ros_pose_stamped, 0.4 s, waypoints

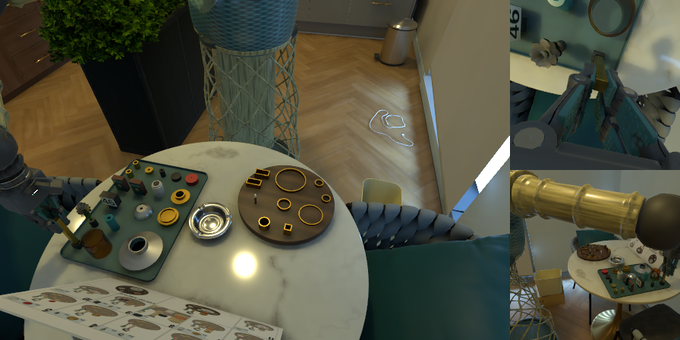R 682 -619 858, 0 0 -100, 88 -47 0, 11. Camera 1169 -229 1431, -68 13 -72, 22 98 -3
pose: {position: {x: 0.6816, y: -0.6191, z: 0.8579}, orientation: {x: 0.858, y: 0.513, z: 0.000, w: 0.001}}
gripper: {position: 0.0113}

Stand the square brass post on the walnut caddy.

pose: {position: {x: 0.6886, y: -0.5816, z: 0.9229}, orientation: {x: 0.858, y: 0.513, z: -0.001, w: 0.001}}
gripper: {position: 0.0073}
